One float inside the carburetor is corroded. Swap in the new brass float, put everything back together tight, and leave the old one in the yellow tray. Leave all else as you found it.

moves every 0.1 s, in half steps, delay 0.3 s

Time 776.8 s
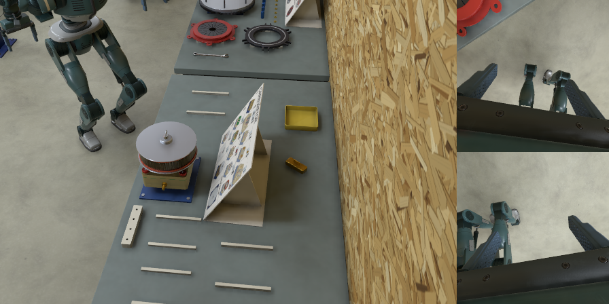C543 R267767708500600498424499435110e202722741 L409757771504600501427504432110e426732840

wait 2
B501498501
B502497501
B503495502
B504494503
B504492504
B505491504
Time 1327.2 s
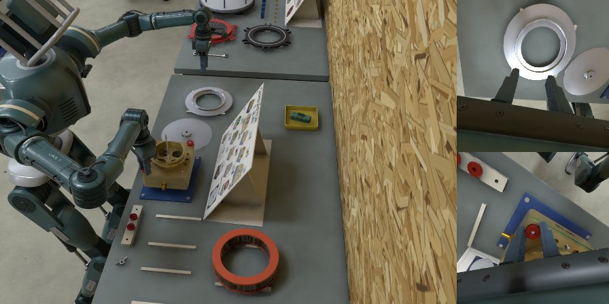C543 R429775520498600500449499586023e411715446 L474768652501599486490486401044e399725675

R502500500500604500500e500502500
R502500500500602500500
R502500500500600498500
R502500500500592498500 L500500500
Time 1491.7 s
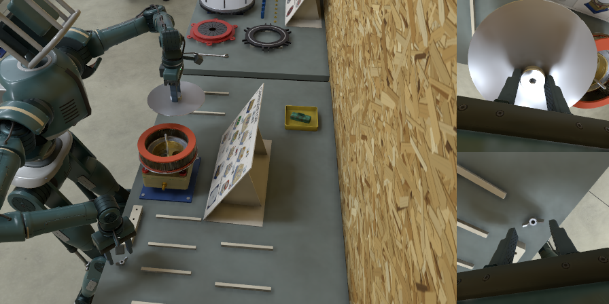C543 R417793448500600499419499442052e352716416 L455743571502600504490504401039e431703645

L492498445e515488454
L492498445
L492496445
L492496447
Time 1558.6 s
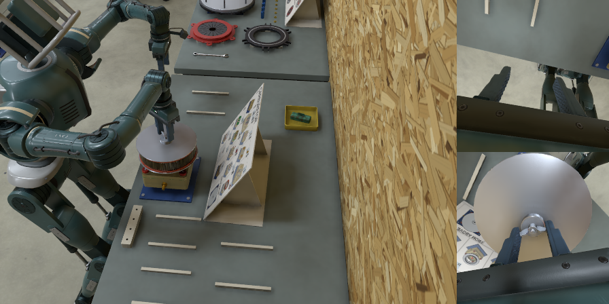C543 R447752536499600500433499574040e421699465 L439748622502600504491504401071e390711680

hold
hold
R500500500500504500500
R500500500500508500500
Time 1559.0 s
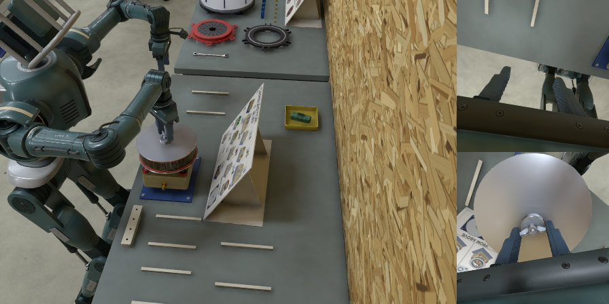C543 R447752536499600500439499579040e421699465 L439748622502600504491504401071e390711680

R500500500500514500500
R500500500500522500500
R500500500500526500500
R500500500500524500500e498490502
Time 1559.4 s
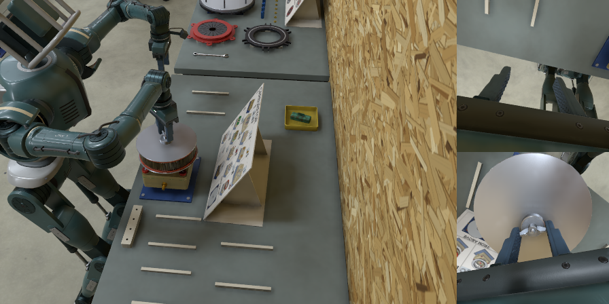C543 R447752536499600500442499582040e421699465 L439748622502600504491504401071e390711680

R500500500500518500500
R500500500500510500500
R500500500500506500500
hold
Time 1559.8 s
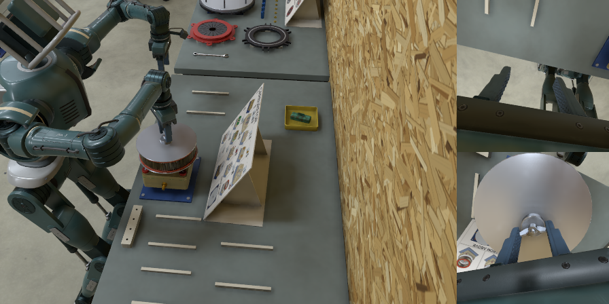C543 R447752536499600501457499590040e420697465 L439748622502600504491504401071e390711680

hold
R500500500500504500500
R500500500500510500500
R500500500500518500500
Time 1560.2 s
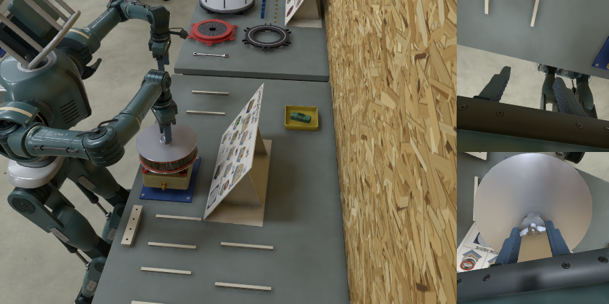C543 R447752536499600501460499592040e420697465 L439748622502600504491504401071e390711680

R500500500500526500500
R500500500500530500500
R500500500500528500500
R500500500500522500500
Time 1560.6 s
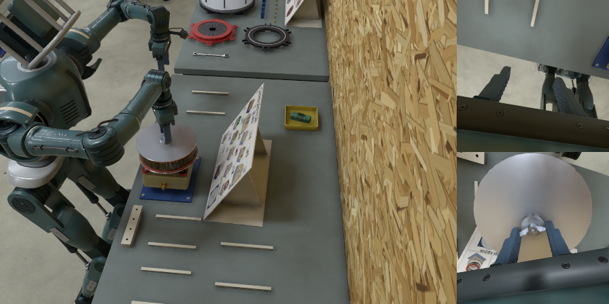C543 R447752536499600501470499595040e420697465 L439748622502600504491504401071e390711680

R500500500500514500500
hold
hold
R500500500500506500500
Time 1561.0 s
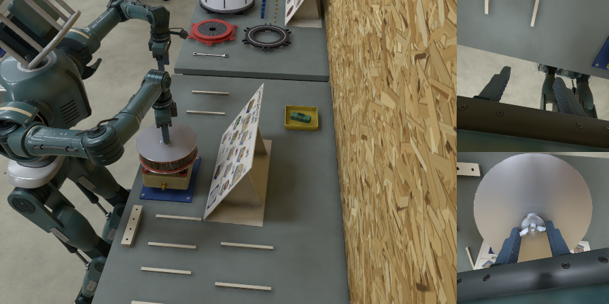C543 R447752536499600501487499599040e420696465 L439748622502600504491504401071e390711680

R500500500500512500500
R500500500500518500500
R500500500500526500500
R500500500500530500500
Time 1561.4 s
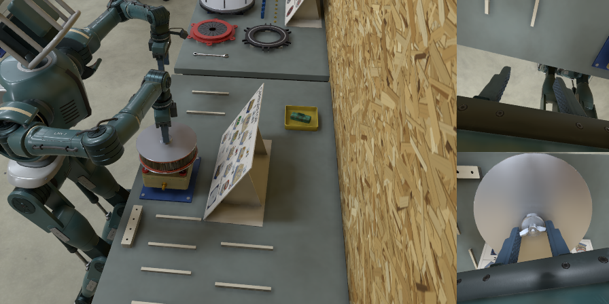C543 R447752536499600501491499600040e420696465 L439748622502600504491504401071e390711680

R500500500500530500500
R500500500500522500500
R500500500500514500500
hold
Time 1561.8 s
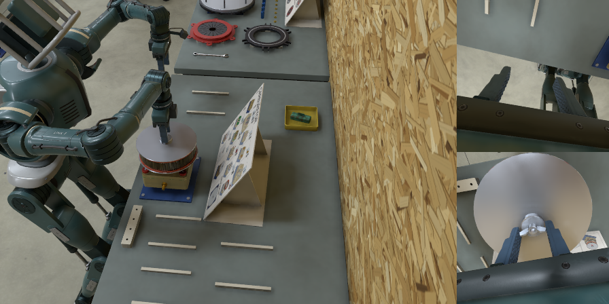C543 R447752536499600501510499599040e420695465 L439748622502600504491504401071e390711680

hold
R500500500500506500500
R500500500500510500500
R500500500500520500500
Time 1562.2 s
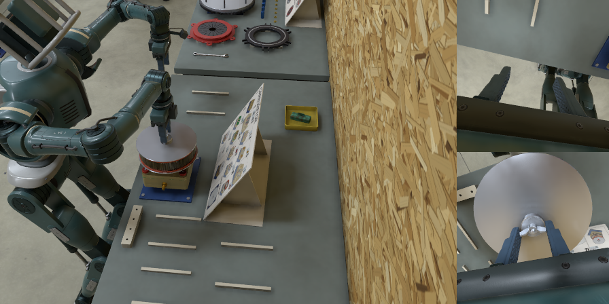C543 R447752536499600501519499598040e420695465 L439748622502600504491504401071e390711680

R500500500500528500500
R500500502500530500500
R500500502500528500500
R500500502500522500500
